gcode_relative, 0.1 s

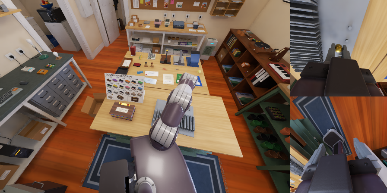R 256 -418 306, 1 -1 -100, -56 -83 0, 94. L 357 529 76, 1 1 -100, 49 87 1, 24. Base. Head 80 53. Camera -44 73 922, 10 59 -80, 99 -17 0

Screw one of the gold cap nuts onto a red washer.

T1 G91 G1 X-0.5 Y-0.3 Z0.0
T2 G91 G1 X-25.9 Y4.7 Z7.5 A0.0 B0.0 C7.5 S0.5
